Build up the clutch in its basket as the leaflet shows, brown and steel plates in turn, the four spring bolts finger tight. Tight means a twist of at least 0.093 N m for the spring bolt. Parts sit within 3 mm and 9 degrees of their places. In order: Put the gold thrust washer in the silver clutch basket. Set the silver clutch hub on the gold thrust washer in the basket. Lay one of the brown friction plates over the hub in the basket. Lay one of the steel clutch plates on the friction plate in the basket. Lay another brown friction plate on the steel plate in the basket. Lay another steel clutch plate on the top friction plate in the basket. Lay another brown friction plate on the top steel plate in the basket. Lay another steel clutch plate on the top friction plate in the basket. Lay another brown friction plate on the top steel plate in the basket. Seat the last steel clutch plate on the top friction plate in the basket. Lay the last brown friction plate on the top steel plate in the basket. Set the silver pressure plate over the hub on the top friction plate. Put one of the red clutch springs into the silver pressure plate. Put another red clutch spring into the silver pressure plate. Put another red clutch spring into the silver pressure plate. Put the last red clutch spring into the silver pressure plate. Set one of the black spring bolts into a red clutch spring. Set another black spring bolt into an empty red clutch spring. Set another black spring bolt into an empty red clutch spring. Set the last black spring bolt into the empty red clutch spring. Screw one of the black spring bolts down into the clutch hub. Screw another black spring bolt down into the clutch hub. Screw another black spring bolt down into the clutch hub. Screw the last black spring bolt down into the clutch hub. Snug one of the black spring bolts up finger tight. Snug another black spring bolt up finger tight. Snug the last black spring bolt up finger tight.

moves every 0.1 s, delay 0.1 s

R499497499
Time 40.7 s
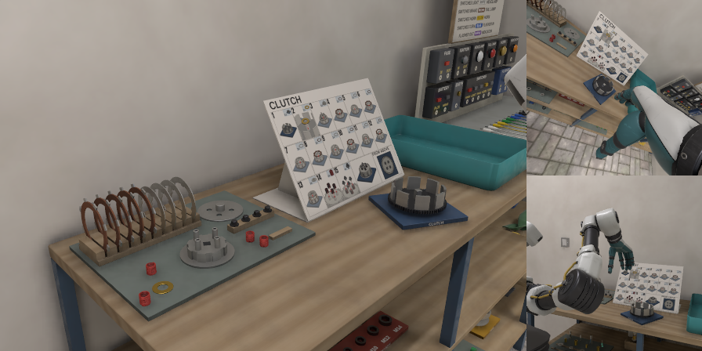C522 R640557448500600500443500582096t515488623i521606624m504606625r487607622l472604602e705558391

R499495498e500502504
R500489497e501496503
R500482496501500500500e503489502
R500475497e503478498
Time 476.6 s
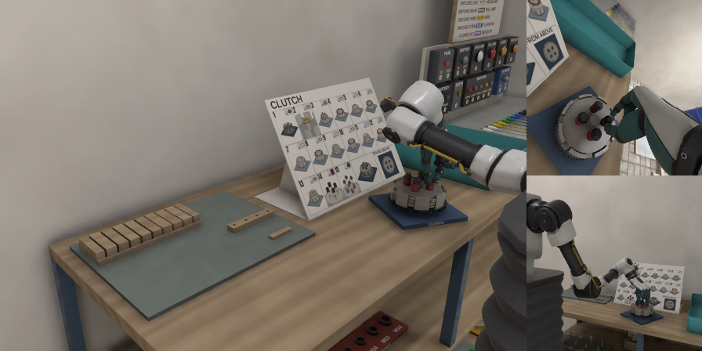C522 R604610504500600500581500559009t517530625i516563625m507545566r490541558l477542552e623578420

Rm500499504
Rt500501500m500499504r500500502l501499503
Rr500500502
Rm500500502r500500502l500500501
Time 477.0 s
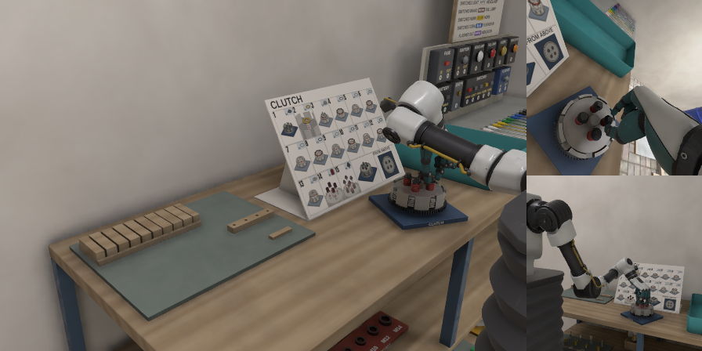C522 R604610504500600501581500559010t516528625i515565625m507543571r490540562l478540558e623578420

Rr500500502l500500501
R500497499m499501502r500500502
R500489499500498500500r500500502
R500482500500493500500
R499485501500479500500
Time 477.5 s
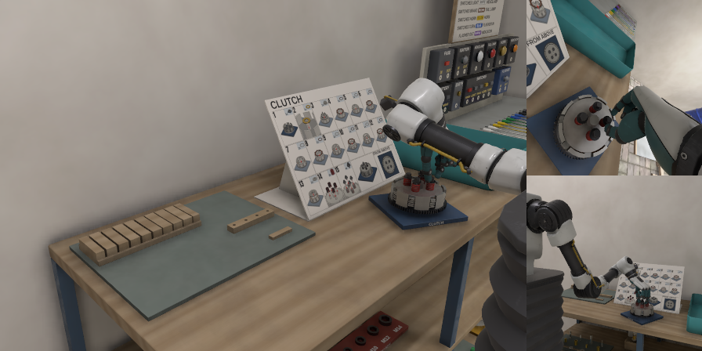C522 R604608504500600500580500560010t516529625i515565625m506543574r490540566l478539559e623578420

R499493502500463500500
R499498503500452500500
R499497504500447500500
R498497504500444500500
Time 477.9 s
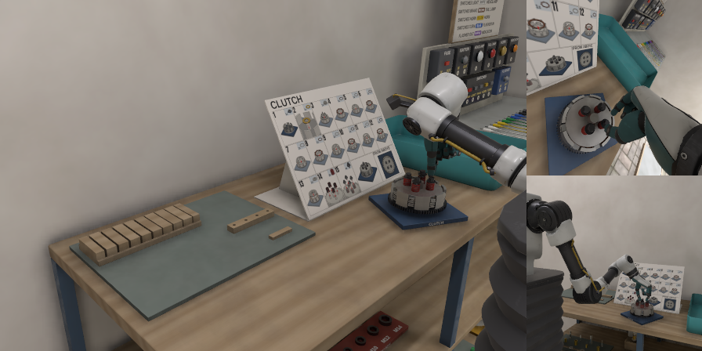C522 R603605505500600500539500592010t516529625i515565625m506543574r490540566l478539559e632581417

R497497504500444501500
R497498505500444501500
R497497505500444501500
R497497504500446501500
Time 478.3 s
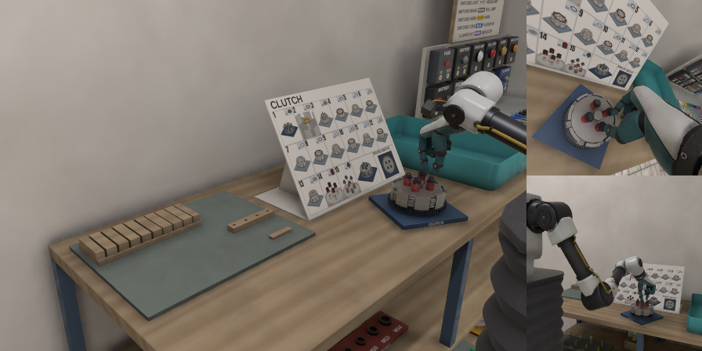C522 R603605507501600500463501593010t516529625i515565625m506543574r490540566l478539559e654579421

R497497504500447501500
R497497504499449501500
R497497505499451501500
R497497505499452501500
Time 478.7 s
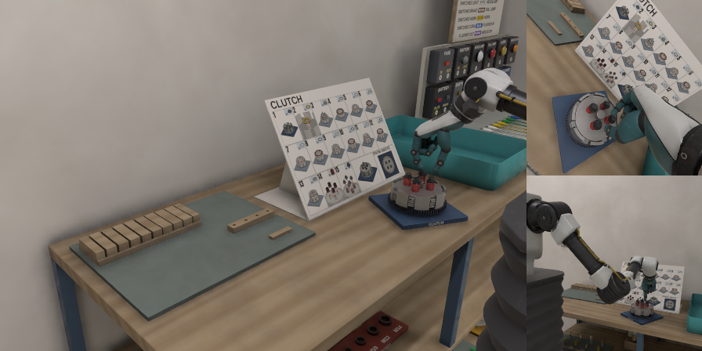C522 R602605509501600500411501545010t516529625i515565625m506543574r490540566l478539559e666569432

R498497505499452501500
R498497504500452501500
R498497504500455501500
R497498503500458500500
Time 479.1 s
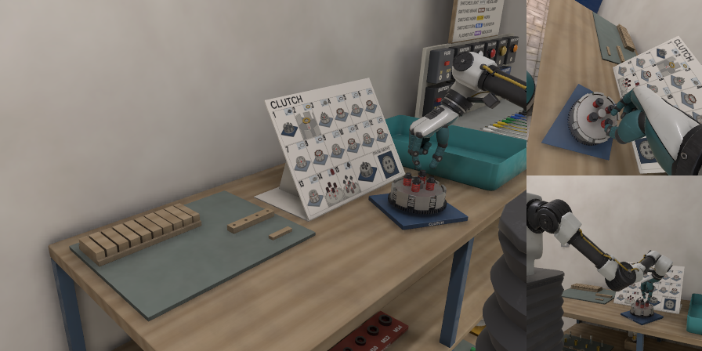C522 R601605511500600500402500480010t516529625i515565625m506543574r490540566l478539559e654561444

R497499502500464500500
R498502500500471500500
R500506499500483499500
R501509497
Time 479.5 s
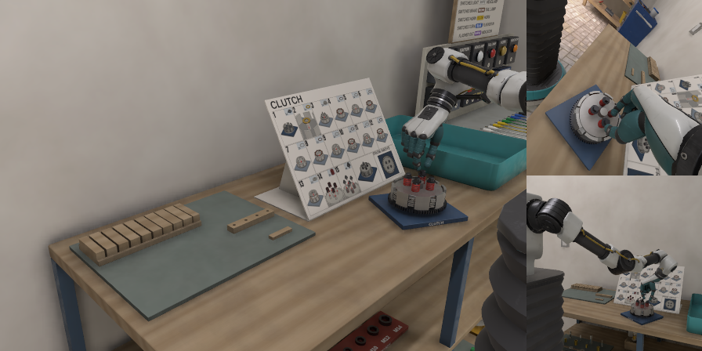C522 R600606513499600500421499439010t516529625i515565625m506543574r490540566l478539559e635550453

R501508497
hold
hold
hold
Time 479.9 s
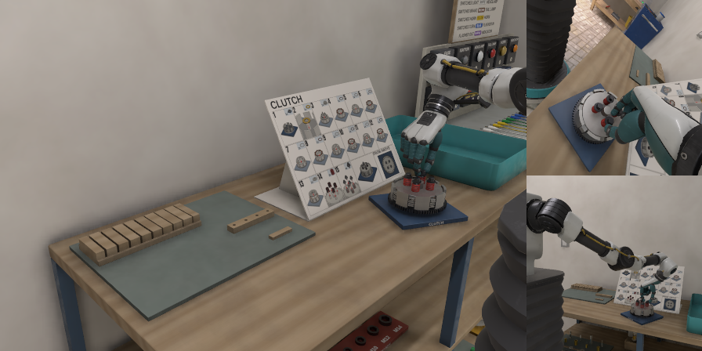C522 R601609513500600500423500437010t516529625i515565625m506543574r490540566l478539559e630546455

R500498497500499500500
hold
hold
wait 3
R501497496
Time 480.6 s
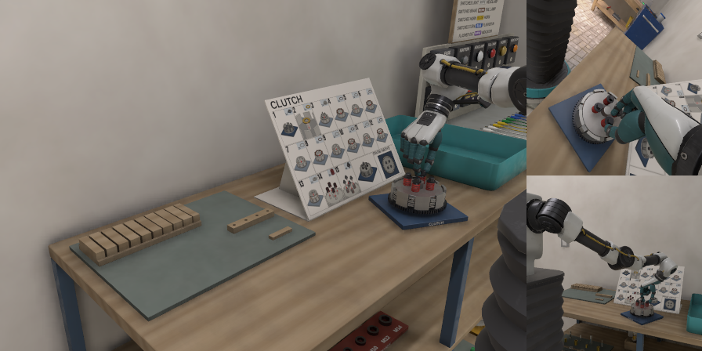C522 R601609513500600499423500436010t516529625i515565625m506543574r490540566l478539559e630546455

hold
hold
hold
R500497499t499504500i500497500
R501497499t499505500i500495500
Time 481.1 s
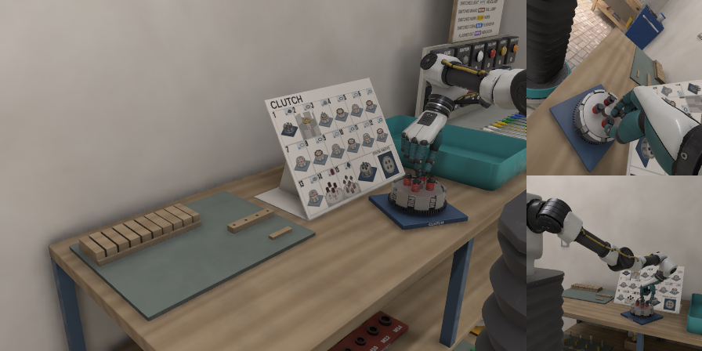C522 R601609512500600499423500436010t516529625i515565625m506543574r490540566l478539559e631547454

Rt500505500
R501498498501502500500t500505500i500495500
R501498498501511500500t500501500i500495500
R501498498500522500500i501495500
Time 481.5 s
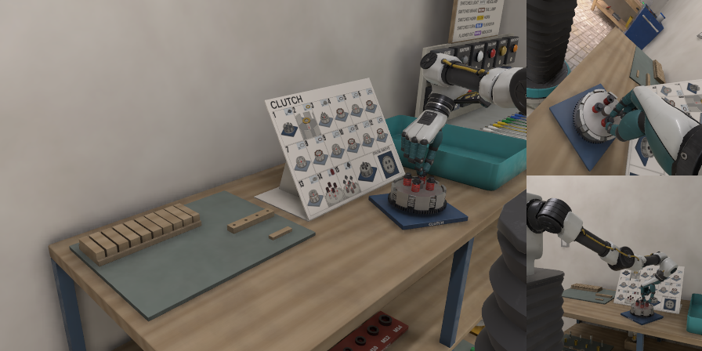C522 R601609513500600500423500436004t515533625i516560626m506544574r490540566l478539559e631547455

R501499498500532500500t500505499i500497499
R501499499500539500500t501511497i501492497m500500498r500500498l501500499
R501498499500543500500t502516495i502487495m501500497r500500497l501500497
R500498499500547501500i503486494
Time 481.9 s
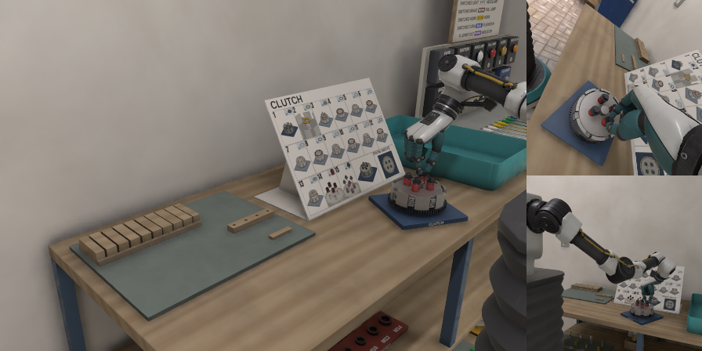C522 R601609513501600500407501464002t514534625i516558626m506544574r490540566l478539559e646558447

R500498499501549501500t503514495i503485494m500500497r500500497l501500497
R500498499501551500500m500500497r500500497
R500498499501549500500i501486495m500500497l500500498
R500498499501550500500m500500497r500500497l500500498
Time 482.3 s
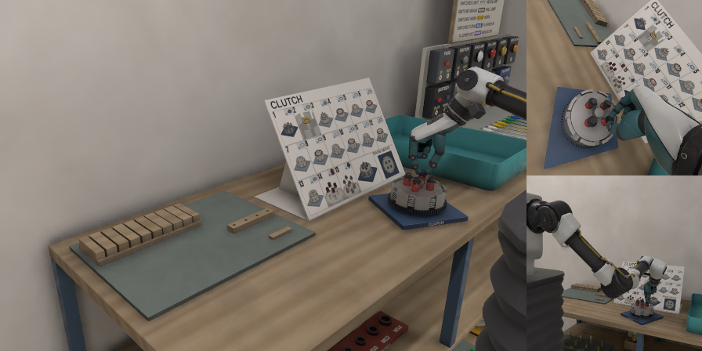C522 R601609513501600499407501537000t514536624i517558625m506544570r490540562l479540556e661567436

R500498499501551500500
R500498499501553500500t503513496m500500497r500501497l500501498
R501498500501556499500
R501498499501558499500m500500497l500501498
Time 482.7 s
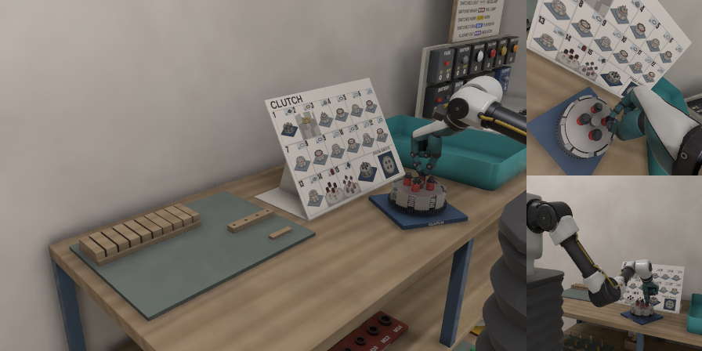C522 R601609513499600499453500588000t515537624i516558626m506544567r490540559l479540553e655576426

R501498499500559499500
R501498499500558499500m500501498r500501499l500501499
R501498498500559499500
R501498498500558498500
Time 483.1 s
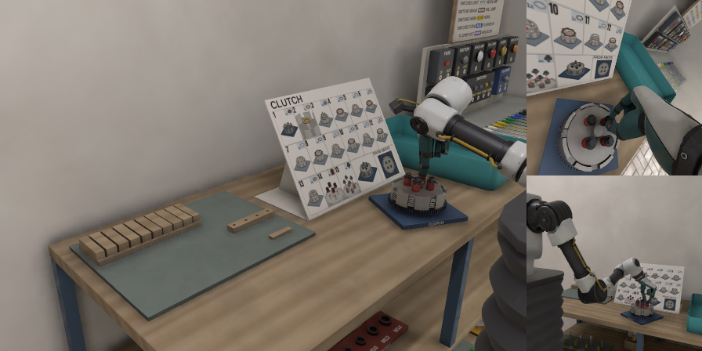C522 R601609513499600499532501595000t516536624i516558625m507544564r490541557l478541552e634579422

R500498498500558499500t500514495m500500499r499501499
R500498498500557499500
R500498498500553499500
R501498497500548499500
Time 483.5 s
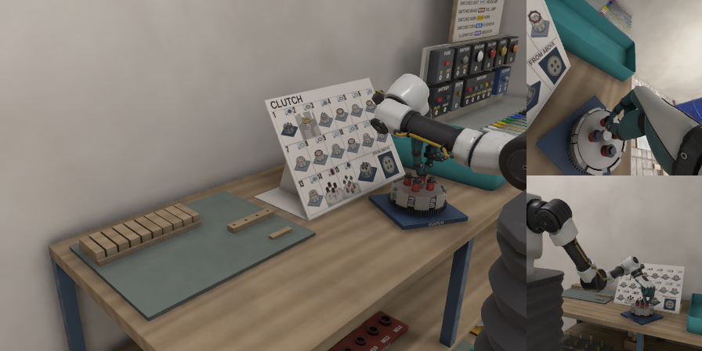C522 R601609513499600500590500543001t516535625i516557625m507545563r490542556l478542551e616569430

R501498497500531500500
R501498497500514500500
hold
hold
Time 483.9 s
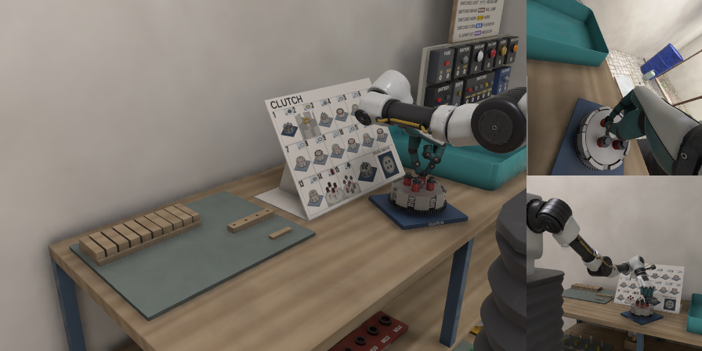C522 R601609513500600500600500498001t516535625i516557625m507545563r490542556l478542551e608557439

hold
R500497499500493500500t500509497i501492497
R500496499500485500500t500502500i500499500
R500496499500469501500t500498500i500502500
